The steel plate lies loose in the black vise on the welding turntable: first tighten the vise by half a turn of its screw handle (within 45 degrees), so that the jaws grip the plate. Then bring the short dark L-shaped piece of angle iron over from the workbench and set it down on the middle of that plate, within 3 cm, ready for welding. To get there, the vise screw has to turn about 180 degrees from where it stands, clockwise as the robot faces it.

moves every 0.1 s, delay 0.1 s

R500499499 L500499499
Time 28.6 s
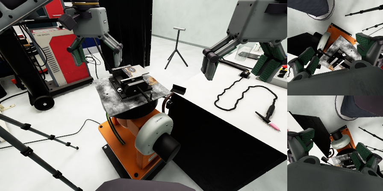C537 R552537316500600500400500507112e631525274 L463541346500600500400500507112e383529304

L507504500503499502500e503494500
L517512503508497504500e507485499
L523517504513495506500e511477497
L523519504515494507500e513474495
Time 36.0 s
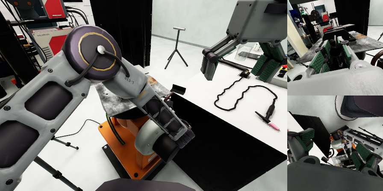C537 R552537316500600500400500507112e630525274 L506602370451500587587501549024e468525313

L498499497497500505500e498504502
hold
hold
hold
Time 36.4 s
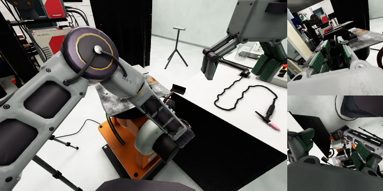C537 R552537316500600500400500507112e630525274 L506602370451500587587509548024e467526313

L498499497500500500540
L498499497500500500540
L499498498500500499540
hold
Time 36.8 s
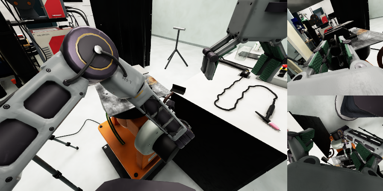C537 R551537316500600500400500507112e630525274 L506602369452500587587510548051e467526314

L499498500
hold
R500501507501503499500e500497499 L500491497
R502506521503509499500e499491497 L502476493
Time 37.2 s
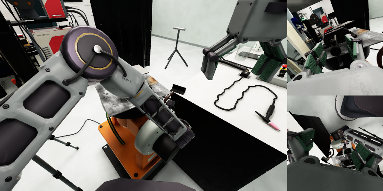C537 R552537316500600500400500508112e630524274 L506601370451500587587509548067e467525313

R504511534505516498500e497487496 L500463491499499499500
R505515543507524497500e494490501 L496457490496499498500
R505517546510530497500e492495507 L487460491491500495500
R505515546512535497500e492498509 L477466493487500492500
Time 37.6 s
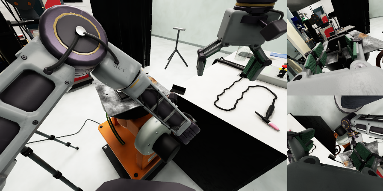C537 R554543332504600507406502535112e627521275 L505587366451505587587509548067e458512310

R503514544514537499500e492498510 L470472495485500491500
R502515542515537500500e492499510 L466478497484500491500e444476491
R502516541516536501500e491499511 L464480498484499491500e442480488
R502516541517535502500e490501512 L464482498484499491500e440488488
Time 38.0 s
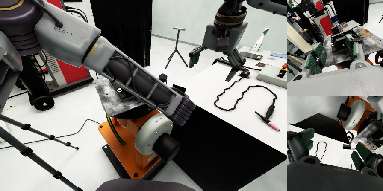C537 R556550351514597521438492578112e624520279 L493576364454531583589509546067e433501306

R502515542517534504500e489501513 L465481499484500491540
R503516544518534505500 L465481498484500491540
R503517544519533506500 L465481497484499491540
R503516542520533508500 L465481497484499491536
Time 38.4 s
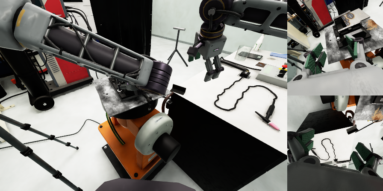C537 R558558370523591535485468594112e619520285 L478568364460556573590508544085e407500300

R503517541521533510500 L465480498484499491500
R503517541521531510500 L465479498484500491500e456512482
R503517542522530511500 L466480498486500492500e464511483
R502517543523530513500 L470482497490499494500e472510486
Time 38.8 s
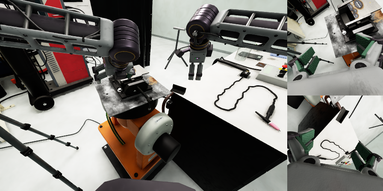C537 R560566389531583547534444576112e614523292 L463560363469576557591506542112e387505291

R503519542524529514500 L479489497494499497500e483508491
R507521542524528515500 L490494498e493504497
R509521541525526516500 Le500501501
R508519541526525517500 L501498499500500500500
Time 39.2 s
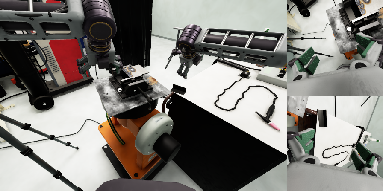C537 R563574407538572558570437532112e608530299 L456556363472582550591505542112e382507288

R505520540526524518500
R503521538527523518500
R502525536527522519500
R502531534526519519500
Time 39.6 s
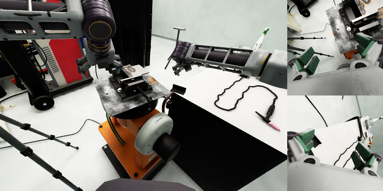C537 R565584425545558568587455480112e600541306 L456556363472582550591505542112e382507288

R502535529525516518500
R503540521521513516500e482533511
R503538512517509512500e486527507
R503532505512506508500
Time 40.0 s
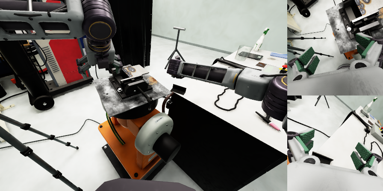C537 R567600436549546574586489450112e593554311 L456557363472582550591505542112e382507288

R501524500508504506500
R500509499
hold
hold
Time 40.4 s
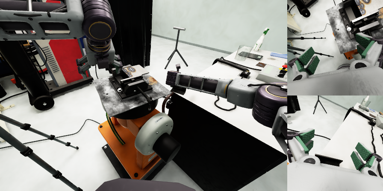C537 R567608438549542576584500446112e592558311 L456556363472582550591505542112e382507288

R501499499
hold
hold
R501498498 L502498499
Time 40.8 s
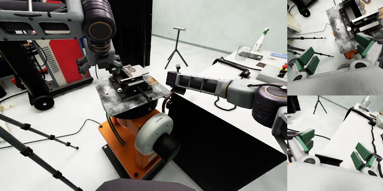C537 R567608438549542576584500446112e592558311 L456556363472582550591505542112e382507288

R501497498
R501497498
hold
hold
R500513499500501500500
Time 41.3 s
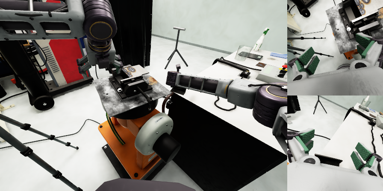C537 R567608437549542576584500446112e592557311 L456556363472582550591505542112e382506288

R499527499500502500500e483512506
R498532499e481510506 L501499499
R498525499e485509504
R499520498e488512503
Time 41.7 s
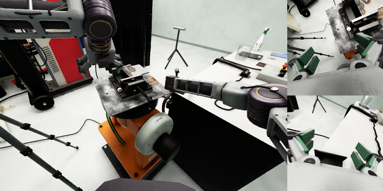C537 R567619438551542575583500444112e587561313 L457556363472582550591505542112e382506288

R500516498
R499508499
hold
hold
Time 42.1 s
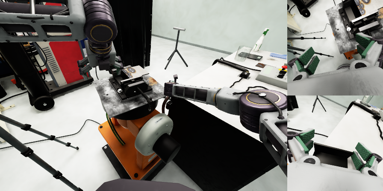C537 R566626438551542575583500444112e585565313 L457558363472582550591505542112e382507289

R501498498500500500460
R501498498500500500460
R501498499500500500460
R500498499500500500460
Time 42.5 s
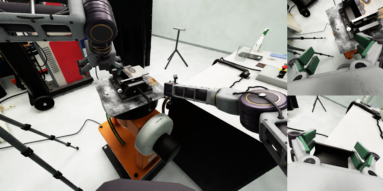C537 R566626438551542575583500444099e585565313 L457558363472582550591505542112e382507289

R500496499500500500490
R500484499500500500490
R501469499500500500490
R500456498
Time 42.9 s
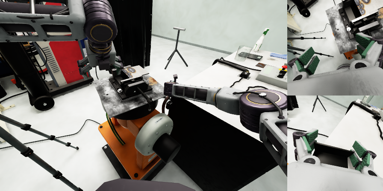C537 R566622438551542575583499444099e587562312 L457558363472582550591505542112e382507288

R500454496
R500468497
hold
hold
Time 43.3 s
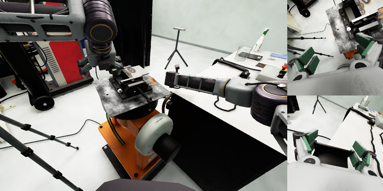C537 R566608437551543575583500444099e590556312 L457557363472582550591505542112e382507289

hold
R486484501501496500500
R470470503501491500500
R461462504500486500500
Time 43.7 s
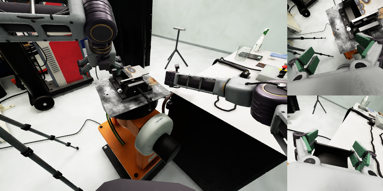C537 R562605438547542578585500448099e589554312 L457558363472582550591505542112e382507288

R458463505500483500500
R455464505500481500500
R453466504500481501500
R452467504500481501500e491487501
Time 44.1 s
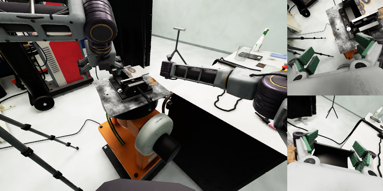C537 R543590441527542587596499471099e589548312 L457558363472582550591505542112e382507289

R451469504500480500500e487488502
R450473505500480500500e484493503
R450479505500480500500e481499505
R448481504501480501500e479499505
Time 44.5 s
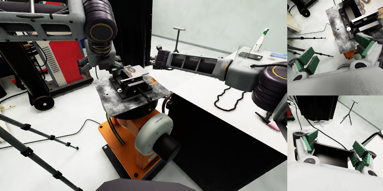C537 R521578444501542591600499499099e583543313 L457557363472582550591505542112e382506289

R448487503500481501500
R446491503500481500500
R447496504500482500500
R454501503501484501500
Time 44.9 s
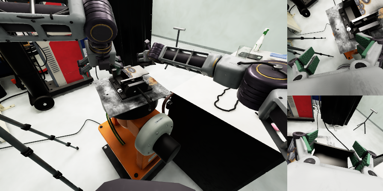C537 R498574446475543587596499528099e571545315 L457557363472582550591505542112e382507289

R463505502501487501500
R471509502501489500500
R479518501500491500500
R487524500500494500500
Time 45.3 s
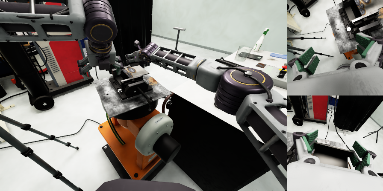C537 R483577449459542581589499545099e560552316 L457557363472582550591505542112e383507289

R495524498
R500519497
R503513496
R503507496
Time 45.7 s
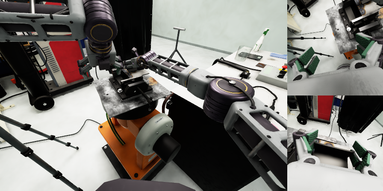C537 R480588449456542579587499549099e557557316 L457558363472582550591505542112e383507288

hold
hold
hold
R501501497500499500514
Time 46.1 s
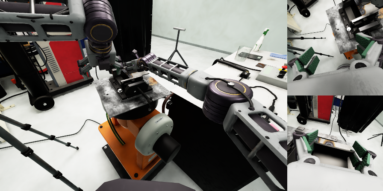C537 R480589449456542580588500548099e557558316 L457557363472582550591505542112e383507289

hold
R501501497500500500500
hold
R502497496
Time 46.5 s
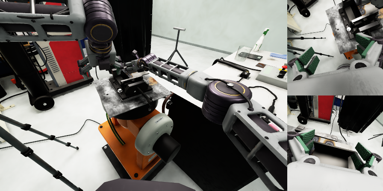C537 R480589449456542579587500549112e557558316 L457558363472582550591505542112e383507289

R502486494
R502471491
R503457488
R505450485
